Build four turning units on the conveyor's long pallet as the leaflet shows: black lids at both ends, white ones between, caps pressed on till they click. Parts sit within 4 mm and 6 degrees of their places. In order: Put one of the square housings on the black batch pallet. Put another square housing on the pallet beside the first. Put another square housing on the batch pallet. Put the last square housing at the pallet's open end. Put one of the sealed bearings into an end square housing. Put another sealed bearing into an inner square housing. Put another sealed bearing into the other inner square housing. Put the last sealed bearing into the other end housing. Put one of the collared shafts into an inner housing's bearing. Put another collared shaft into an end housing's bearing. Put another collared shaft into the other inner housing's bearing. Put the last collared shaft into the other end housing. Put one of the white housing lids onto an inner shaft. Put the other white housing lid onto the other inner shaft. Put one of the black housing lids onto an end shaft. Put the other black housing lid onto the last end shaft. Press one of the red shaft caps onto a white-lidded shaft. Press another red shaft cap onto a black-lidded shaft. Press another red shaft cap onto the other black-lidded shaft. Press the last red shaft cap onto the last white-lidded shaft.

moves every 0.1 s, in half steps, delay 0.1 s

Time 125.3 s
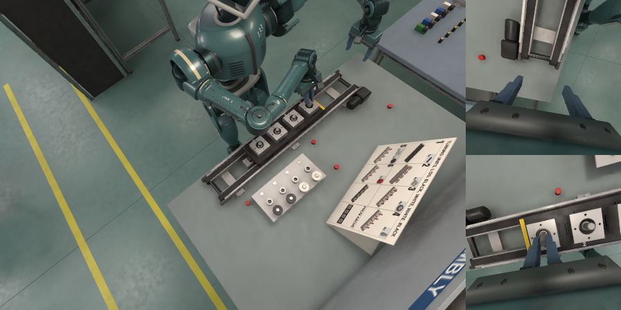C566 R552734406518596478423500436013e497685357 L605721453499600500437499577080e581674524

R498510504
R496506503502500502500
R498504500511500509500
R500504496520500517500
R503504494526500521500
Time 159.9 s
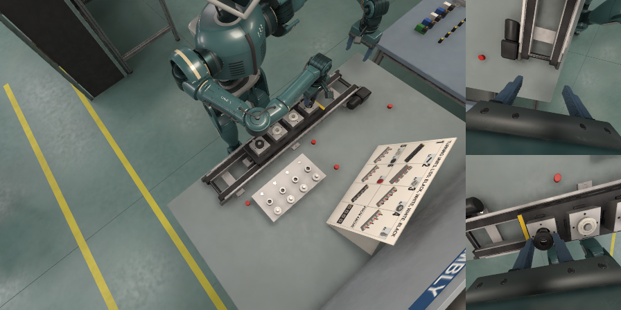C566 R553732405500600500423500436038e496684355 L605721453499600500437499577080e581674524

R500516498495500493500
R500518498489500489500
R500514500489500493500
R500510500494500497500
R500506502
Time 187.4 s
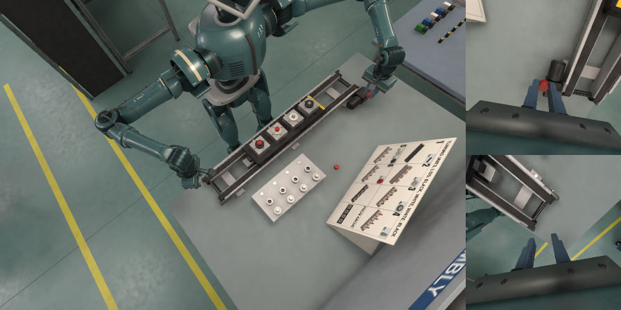C566 R437721317500600500500500400032e373670354 L610736410500600500437500577019e600664483

L397488485
L395492489
L396492491
L396490493
L396488493
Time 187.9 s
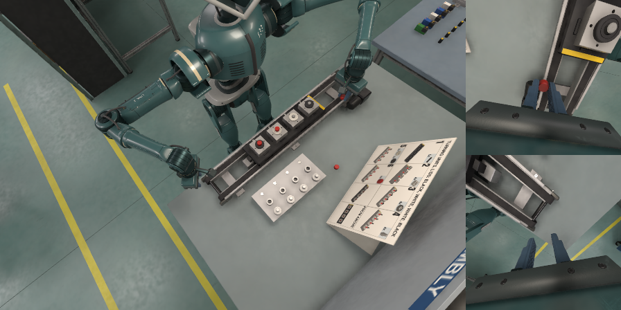C566 R437721317500600500500500400032e373670354 L582734408500600500437500577019e600661479

L396486491e498480451
L399486488e497478443
L409490487e495482441
L427494491e494486451
L446494495e493490461
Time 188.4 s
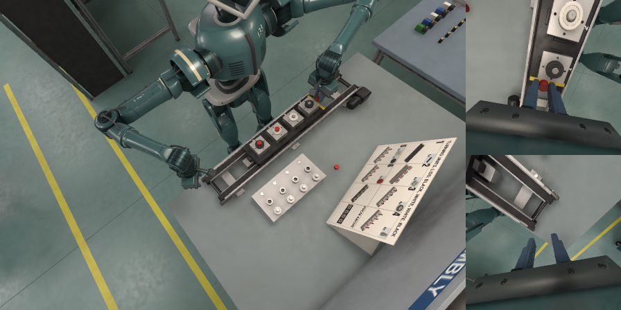C566 R437721317500600500500500400032e373669354 L557731405500600501437499577019e598656465

L466496498
L482498500
L496500500
hold
hold
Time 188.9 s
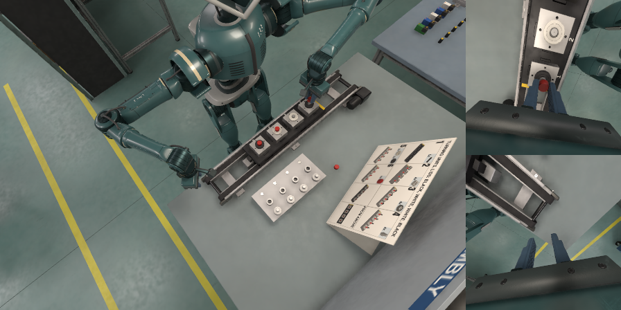C566 R437721317500600500500500400032e373669354 L552730405499600501437499577019e598655461

hold
L502514498
L504526497
L504524497
L502514498
L502510500
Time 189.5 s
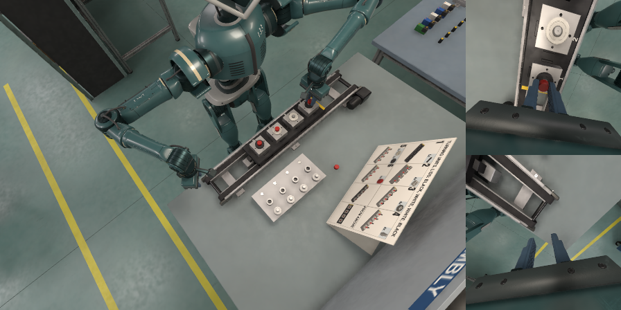C566 R437721317500600500500500400032e373669354 L553734404499600501437499577019e598658460

L502512502
L500516502
L500520500
hold
L502520500
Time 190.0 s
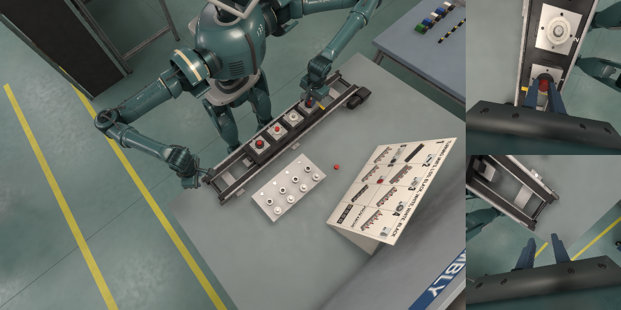C566 R437721317501600500500500400032e373669354 L553735404499600500437499577019e598658460

hold
hold
L502510502
L501502504
L500500504
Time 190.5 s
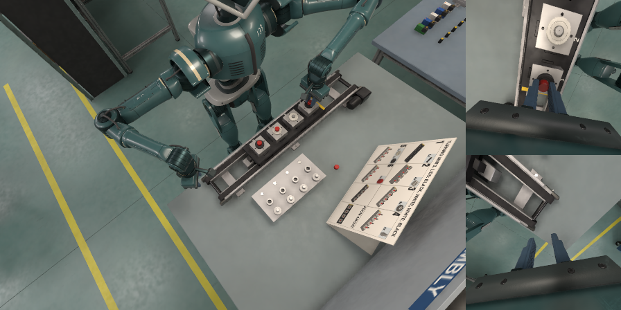C566 R437721317500600500500500400032e373670354 L553735404499600500437499577019e598658461

L500498502
hold
hold
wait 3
L500498500
hold
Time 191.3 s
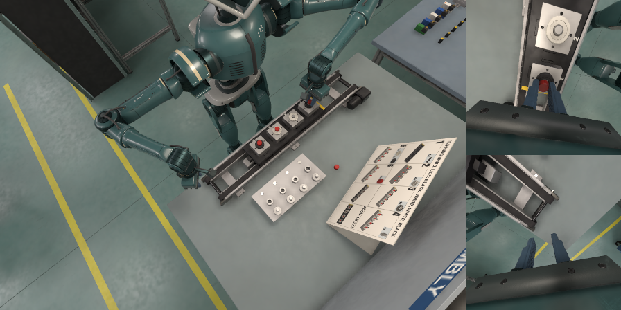C566 R437721317500600500500500400032e373669354 L553734405499600501437499577019e598658461

L500498500
hold
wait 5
L500494502
L500488502
L500486500
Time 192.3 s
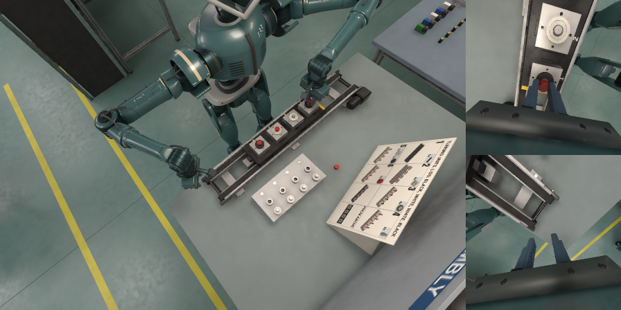C566 R437721317500600500500500400032e373669354 L553733405499600500437499577019e598657461

L498486500
L500490500502500498500
L500496500504500497500
hold
hold
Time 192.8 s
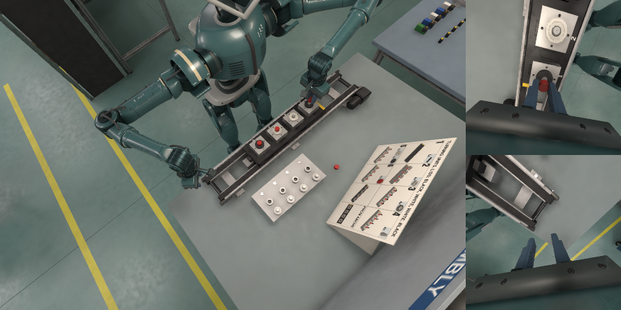C566 R437721317500600500500500400032e373669354 L553731405501600502437499577019e598656460

hold
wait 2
L500510500497500496500
L498518498495500493500
L496520500495500493500
L498516500
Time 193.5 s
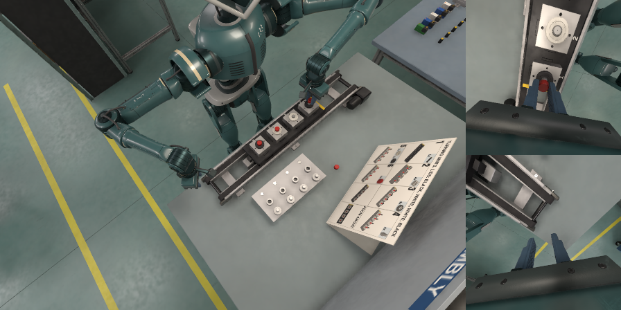C566 R437721317500600500500500400032e373669354 L553733404504600500437503577019e598657459

L500514500500500500500
L500512500
L500512500
L500512500e500498498
hold
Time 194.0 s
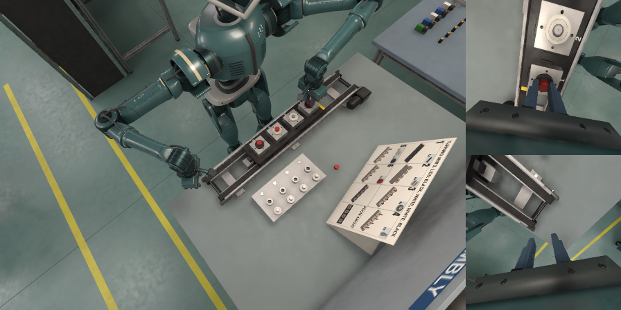C566 R437721317500600500500500400032e373669354 L552736405505600499437503577019e598658458

hold
hold
L502504500
L502498500
hold
L500496498
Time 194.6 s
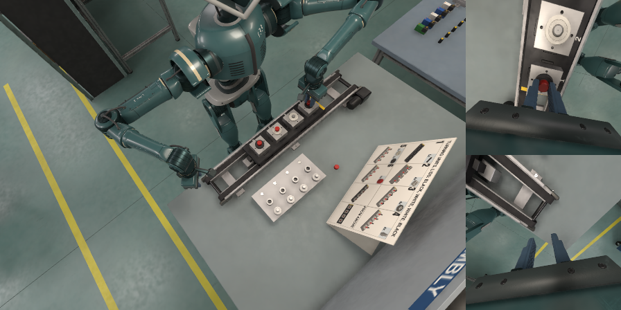C566 R437721317500600500500500400032e373670354 L553736405504600500437503577019e598657458

hold
hold
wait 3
L500502500
L500506500
hold
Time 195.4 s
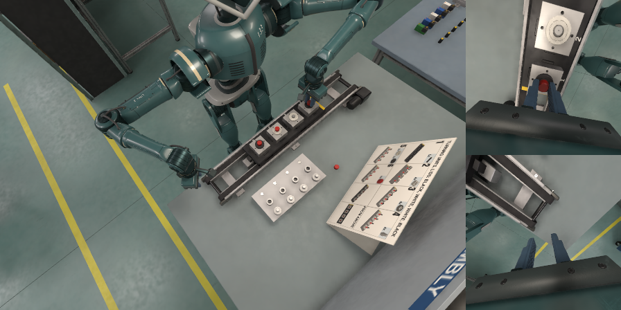C566 R437721317500600500500500400032e373670354 L553736404505600500437503577019e598657458

hold
L500502500500500500514
L500502500500500500513
hold
hold
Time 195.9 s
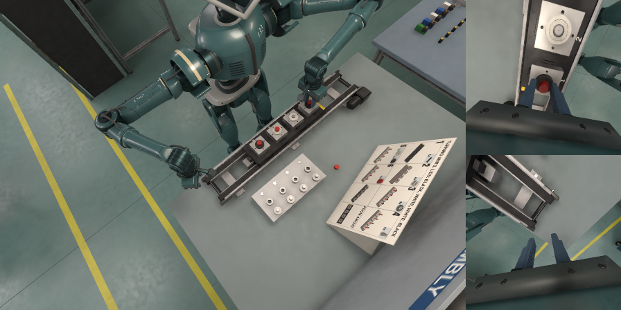C566 R437721317500600500500500400032e373670354 L553736404505600500437503577032e598657458

hold
hold
L500480498504500502500
L503460488505500505500
L515454458503500504500
L527460427
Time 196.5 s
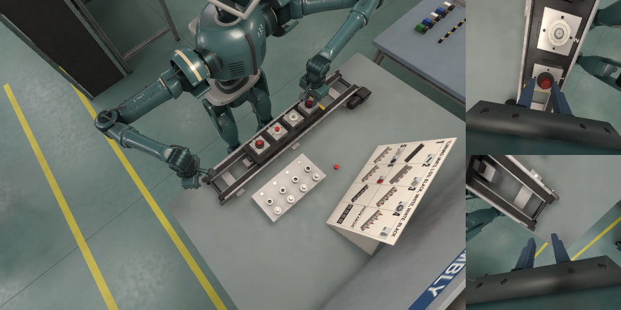C566 R437721317500600500500500400032e373670354 L554729401502600502437500577032e597655457

L538474408500500502500
L540488402e483500443
L540498402e479504439
L541502400498500502500e478512437
L541502396e474518434
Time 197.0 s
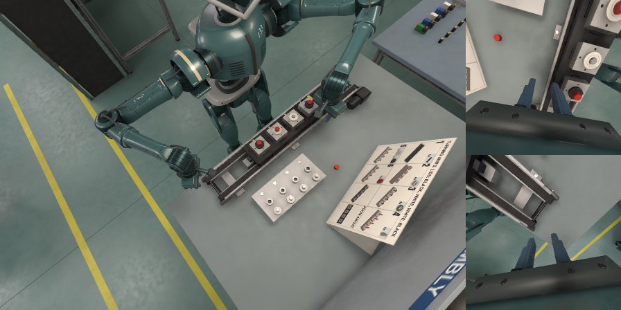C566 R437721317500600500500500400032e373670354 L564726375500600502437499577032e592656442

L541504394e465516427
L543508394498500500500
L545516399
L539542416
L530572437498500500500
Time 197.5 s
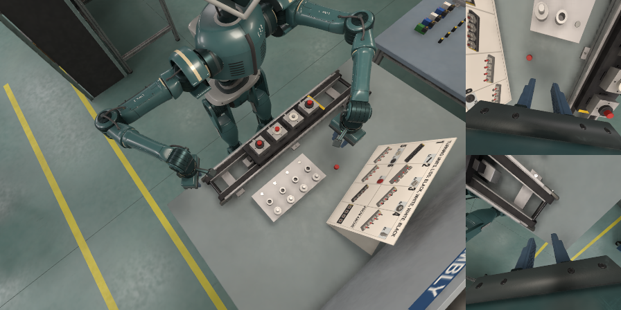C566 R437721317500600500500500400032e373670354 L575730349499600502437498577032e580663422

L521598460
L515608478
L510600485
L510582487
L505556489
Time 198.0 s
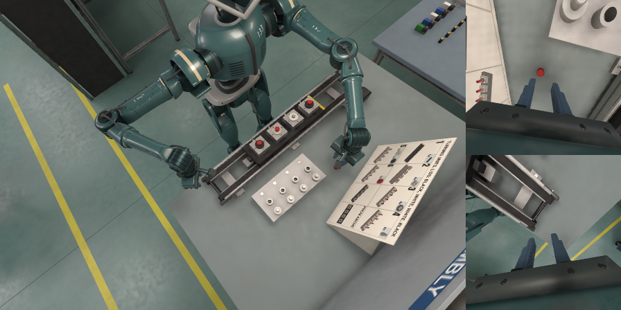C566 R437721317500600500500500400032e373670354 L578754341499600501437498577032e571680413

L503536494
L502516496
L502506500
hold
hold
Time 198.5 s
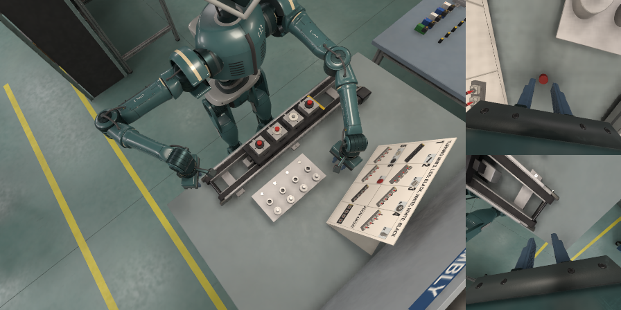C566 R437721317500600500500500400032e373670354 L579759341499600501437499577032e569683412

hold
L499514496
L497528494
L495532495
L498524498
L500512498
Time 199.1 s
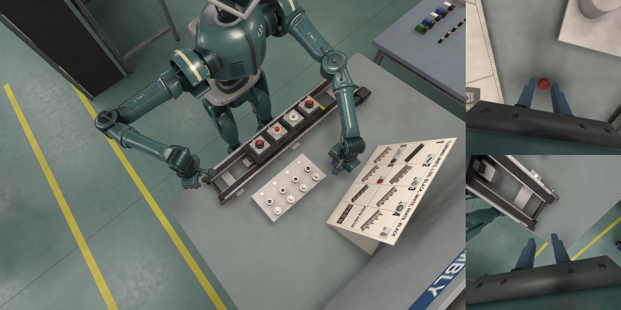C566 R437721317500600500500500400032e373670354 L578765340499600501437498577032e565687410

hold
L500500500
hold
L500500500498500500476
L500500500
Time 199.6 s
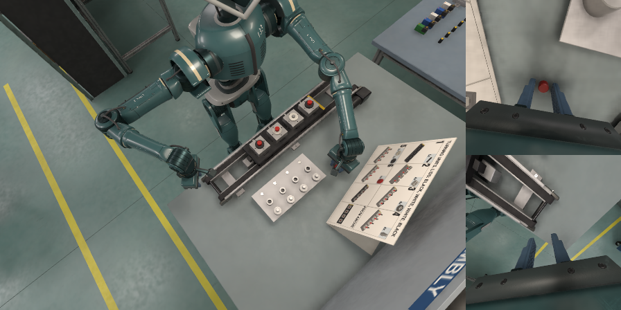C566 R437721317500600500500500400032e373670354 L578765340499600501437499577026e565687410

L500500500500500500500
L500500500
hold
hold
L498476500
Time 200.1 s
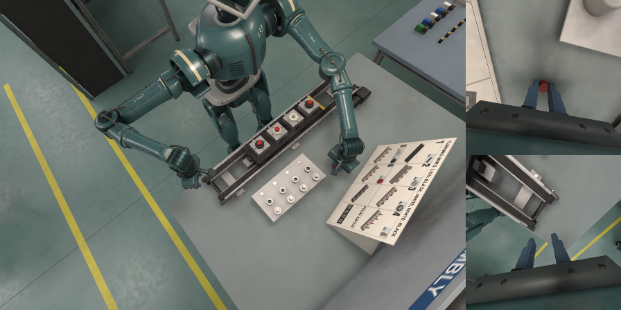C566 R437721317500600500500500400032e373670354 L578765340499600501437499577019e565687410

L498448498
L500418498
L496404501
L482404518
L465418536
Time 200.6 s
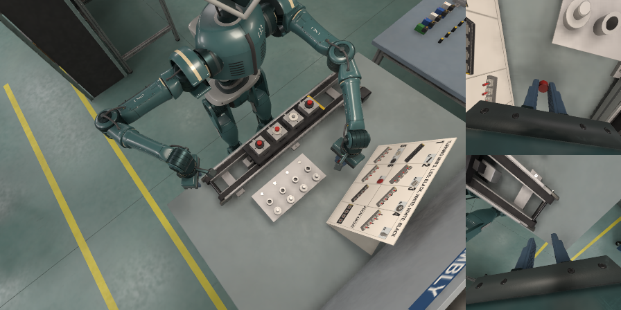C566 R437721317500600500500500400032e373670354 L576745341500600500437500577019e573674415

L448450560e550444549
L434476579
L427484586
L427482586
L425482585
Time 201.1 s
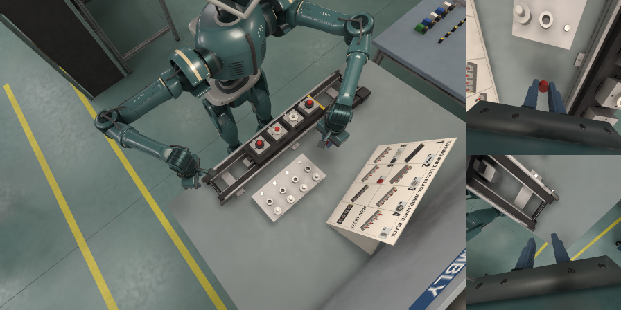C566 R437721317500600500500500400032e373669354 L560736360500600500437500577019e586662429

L423486585
L425486583e511470528
L430486580e505470521
L435488573e504480515
L442490561
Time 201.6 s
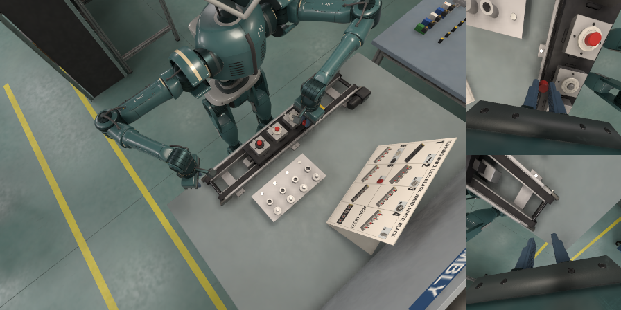C566 R437721317500600500500500400032e373669354 L541732382500600500437500577019e589655436

L458494543
L472496529
L486498514
hold
hold
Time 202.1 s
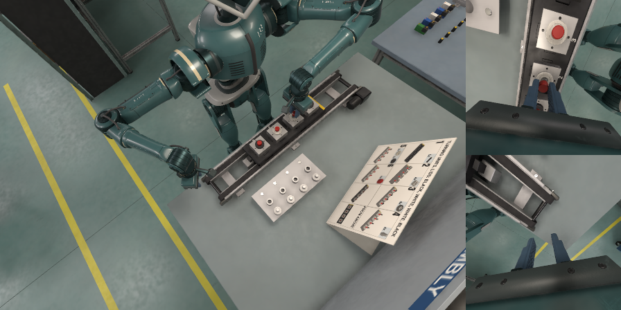C566 R437721317500600500500500400032e373669354 L535730389499600500437499577019e589653436

hold
hold
L500510502
L498520504
L498520502
L498516502
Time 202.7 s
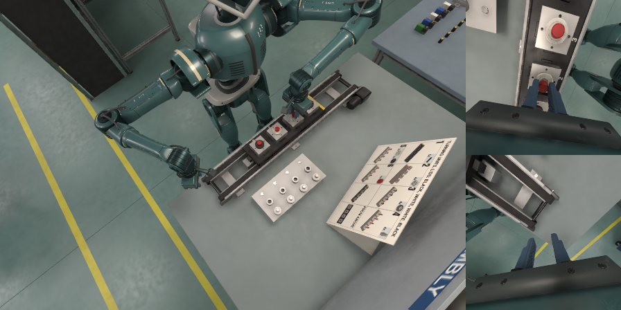C566 R437721317500600500500500400032e373669354 L534734389499600501437499577019e589655436

L500512500
L502510500
L500510500
L500510500
hold
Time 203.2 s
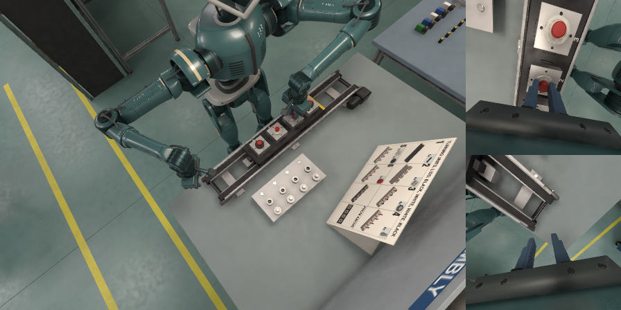C566 R437721317500600500500500400032e373669354 L534736389500600500437499577019e589656435

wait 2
L500504502
L502498500
L502496500
L502494500
hold
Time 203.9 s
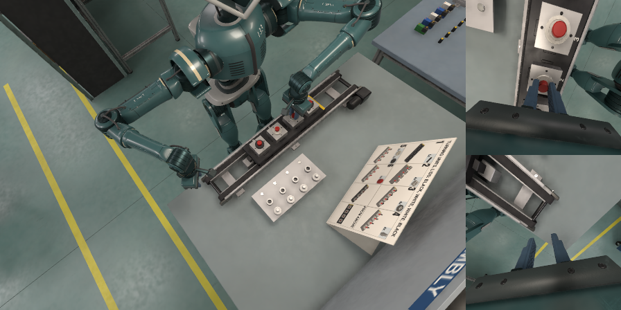C566 R437721317500600500500500400032e373669354 L535735389499600501437499577019e589656436

hold
hold
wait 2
L500504500
L500508500
hold
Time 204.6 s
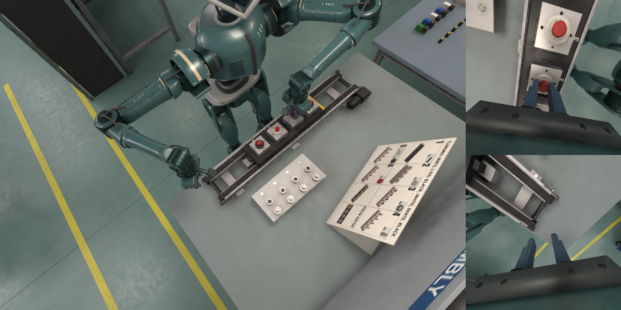C566 R437721317500600500500500400032e373669354 L535736389499600500437499577019e589656435

hold
hold
hold
L500502500500500500515
L500502500500500500513
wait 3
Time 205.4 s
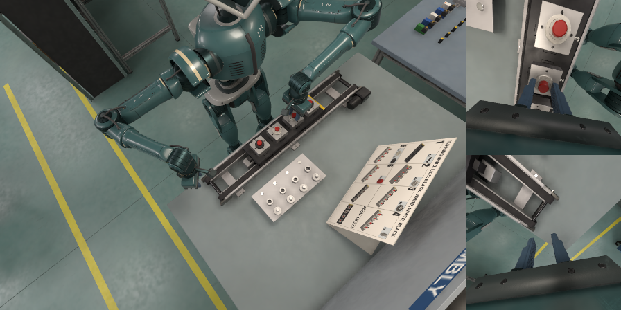C566 R437721317500600500500500400032e373669354 L535736389499600500437499577032e589657435

hold
L500482498500500500540
L502460500500500500540
L512436514500500500540
L525424527500500500540
L545430542500500500540e521464575
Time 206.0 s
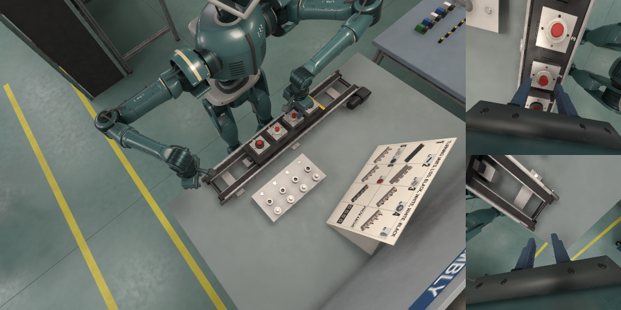C566 R437721317500600500500500400032e373669354 L536726391499600500437499577055e591651442

L560444550502500500540e525476590
L559456548502500500540e522488585
L547466540500500500532
L533476528
L520486517
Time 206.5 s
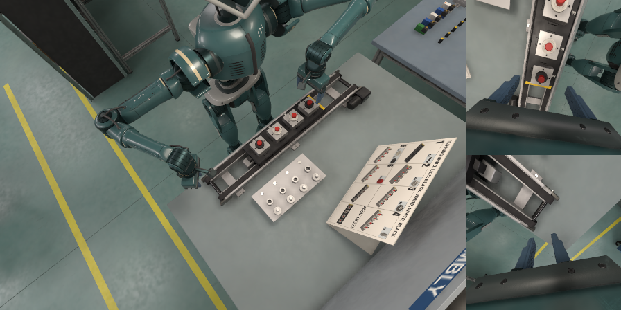C566 R437721317500600500500500400032e373669354 L550713403499600500436499577100e596648462

L509492507
hold
hold
hold
E493501
E471503
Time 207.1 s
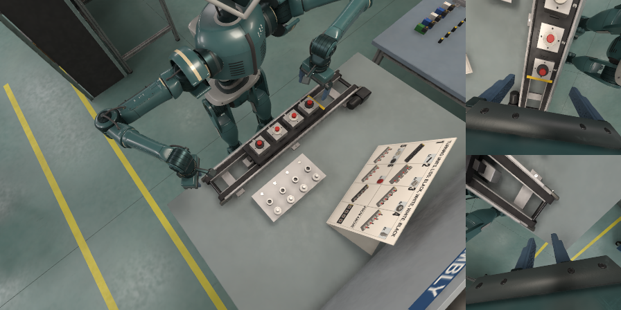C566 R437721317500600500500500400032e373669354 L551711404499600500437499577110e596647464

E439507
E405511
E379515
E364516
E363516
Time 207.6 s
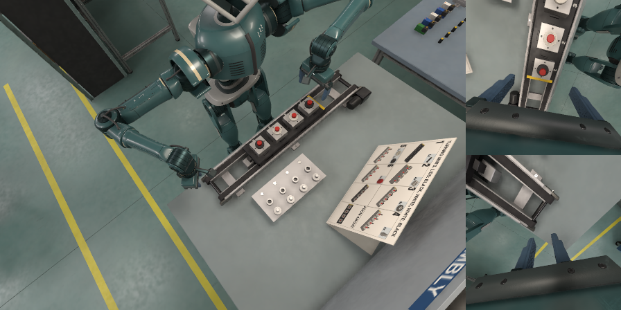C566 R437721317500600500500500400032e373669354 L551711404499600500437499577110e596647464

E376515
E401512
E437508
hold
hold
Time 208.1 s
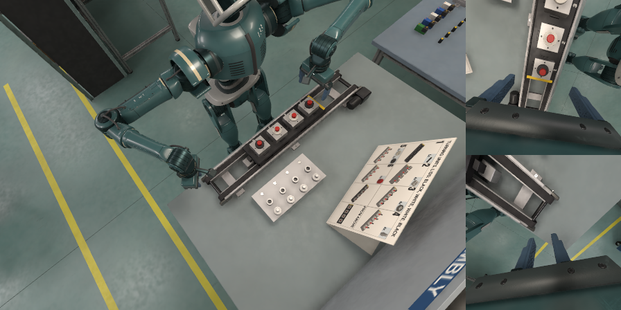C566 R437721317500600500500500400032e373669354 L551711404499600500437499577110e596647464

hold
hold
hold
hold
hold
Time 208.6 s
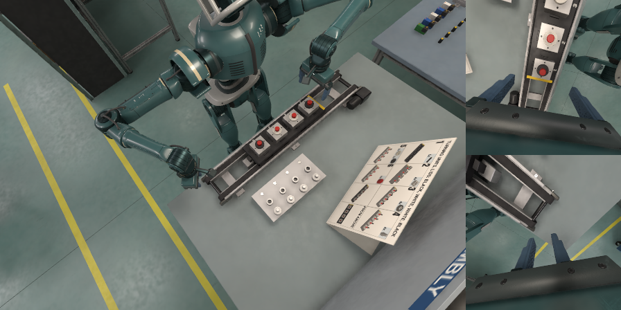C566 R437721317500600500500500400032e373669354 L551711404499600500437499577110e596647464

hold
hold
hold
hold
hold
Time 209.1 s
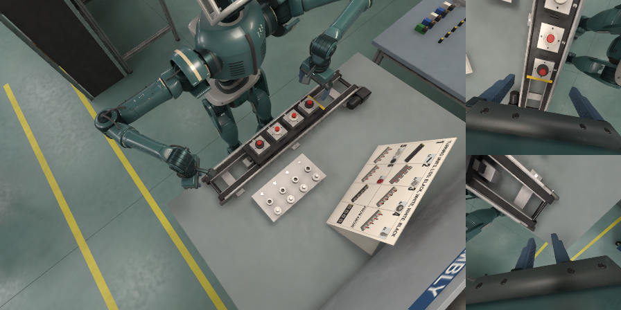C566 R437721317500600500500500400032e373669354 L551711404499600500437499577110e596647464

done
